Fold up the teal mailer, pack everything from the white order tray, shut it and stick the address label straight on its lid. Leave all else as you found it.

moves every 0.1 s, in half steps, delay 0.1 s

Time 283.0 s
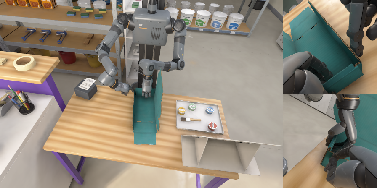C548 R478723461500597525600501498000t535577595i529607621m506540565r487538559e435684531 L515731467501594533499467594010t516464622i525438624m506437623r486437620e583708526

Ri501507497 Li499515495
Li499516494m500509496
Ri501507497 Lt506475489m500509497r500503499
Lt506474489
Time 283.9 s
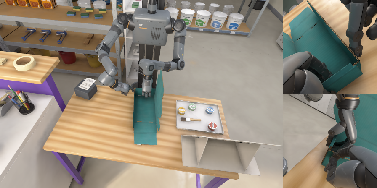C548 R478723461500597525600501498000t535577595i529609621m506540565r487538559e435684531 L515731467501594533499467594007t515463622i525440624m506439623r486439620e583708526

R516500500
R518500501i501509496
R518500501
R520500502i501511495
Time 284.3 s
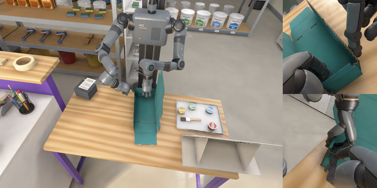C548 R479722461500597525600501498000t535577595i529606622m506540565r487538559e435684531 L516730467501594533499467594007t515463622i525440624m506439623r486439620e583708526

R521502501i501512495
R518502501
Ri502514494 Lt509474489i499514495m500508496
hold
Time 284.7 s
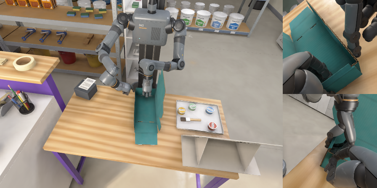C548 R480722461500597525600500497000t535577595i529605623m506540565r487538559e435684531 L516730467501594533499467594006t515463622i525441623m506440623r486440620e583708526

Ri502515494
Ri502516493
R505504503i502516493
R496504502
R489502503i502516492
R486500501i502515492
